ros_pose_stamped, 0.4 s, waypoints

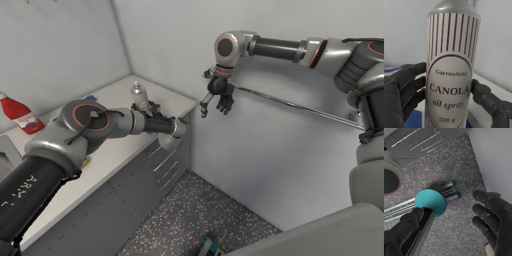R 560 -233 307, -5 13 -99, 30 -94 -14, 75, tips 0 -47 145, 23 45 147, 0 46 147, -23 46 147. L 765 46 239, 90 40 18, 40 -92 0, 59, tips 0 39 145, 23 -38 146, 0 -37 146, -23 -37 146. Base. Camera 129 -22 683, 68 -19 -71, -27 -96 0
right_pose: {position: {x: 0.5595, y: -0.2334, z: 0.3070}, orientation: {x: -0.986, y: -0.155, z: 0.013, w: 0.068}}
right_gripper: {position: 0.0753}
right_thumb: {thumb_x: 0.0000, thumb_y: -0.0475, thumb_z: 0.1446}
right_index: {index_x: 0.0230, index_y: 0.0453, index_z: 0.1466}
right_middle: {middle_x: 0.0000, middle_y: 0.0455, middle_z: 0.1466}
right_ring: {ring_x: -0.0230, ring_y: 0.0457, ring_z: 0.1465}
left_pose: {position: {x: 0.7648, y: 0.0464, z: 0.2393}, orientation: {x: -0.628, y: -0.133, z: -0.751, w: 0.156}}
left_gripper: {position: 0.0589}
left_thumb: {thumb_x: 0.0000, thumb_y: 0.0393, thumb_z: 0.1446}
left_index: {index_x: 0.0230, index_y: -0.0377, index_z: 0.1463}
left_middle: {middle_x: 0.0000, middle_y: -0.0373, middle_z: 0.1465}
left_ring: {ring_x: -0.0230, ring_y: -0.0369, ring_z: 0.1463}
base: {forward: 0.0000, left: 0.0000, turn_left: 0.000}

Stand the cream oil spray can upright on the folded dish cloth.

right_pose: {position: {x: 0.5591, y: -0.2336, z: 0.3072}, orientation: {x: -0.986, y: -0.155, z: 0.013, w: 0.068}}
right_gripper: {position: 0.0751}
right_thumb: {thumb_x: 0.0000, thumb_y: -0.0471, thumb_z: 0.1446}
right_ring: {ring_x: -0.0230, ring_y: 0.0461, ring_z: 0.1466}
left_pose: {position: {x: 0.7640, y: 0.0462, z: 0.2342}, orientation: {x: -0.628, y: -0.133, z: -0.751, w: 0.156}}
left_gripper: {position: 0.0440}
left_thumb: {thumb_x: 0.0000, thumb_y: 0.0141, thumb_z: 0.1390}
left_index: {index_x: 0.0230, index_y: -0.0239, index_z: 0.1444}
left_middle: {middle_x: 0.0000, middle_y: -0.0235, middle_z: 0.1445}
left_ring: {ring_x: -0.0230, ring_y: -0.0231, ring_z: 0.1443}
base: {forward: 0.0000, left: 0.0001, turn_left: 0.000}
